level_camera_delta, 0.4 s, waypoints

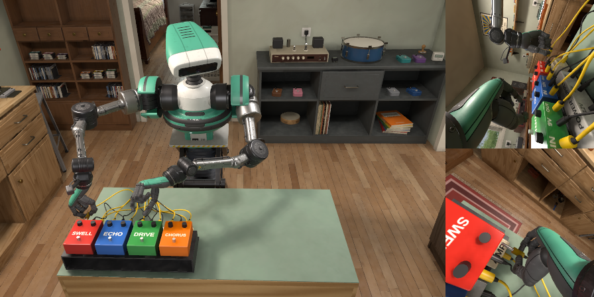R -520 915 1018, 41 91 -6, -91 41 9, 2, tips 18 34 106, 19 57 107, 6 45 62, -10 43 56, -22 42 51. L -308 823 941, -31 64 -70, 90 43 -1, 13, tips 15 -27 125, 15 -67 125, 7 -43 74, -10 -40 66, -21 -39 59. Base. Camera 992, -2 53 85, 100 3 0

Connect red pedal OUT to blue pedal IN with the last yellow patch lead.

R499500496499499501498t502513493i502487492m500500500r500500500l500500500 L500500500500500500499t500500500i500500500m500500500r500500500l500500499 B500500500
